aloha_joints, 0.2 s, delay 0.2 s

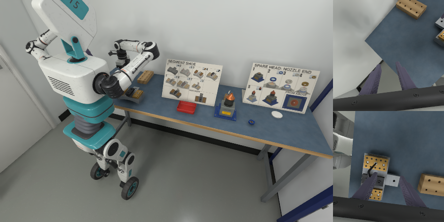R joints 107 12 -99 96 106 -83 -21, 407 8 141, 0 1 -100, 98 21 1, 66. L joints 100 78 -60 129 98 -104 21, 385 330 285, 42 0 -91, -45 -87 -21, 44. Torso joints 377. Base. Camera -410 -799 779, 65 36 -67, 48 -88 0
[1.754, 1.370, -1.045, 2.245, 1.708, -1.816, 0.360, 0.34, 1.875, 0.208, -1.730, 1.678, 1.855, -1.442, -0.358, 0.52, 0.377, 0.000, 0.000, 0.000]

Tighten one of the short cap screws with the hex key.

[1.754, 1.370, -1.045, 2.245, 1.708, -1.817, 0.360, 0.34, 1.901, 0.228, -1.727, 1.800, 1.871, -1.420, -0.271, 0.52, 0.377, 0.000, 0.000, 0.000]
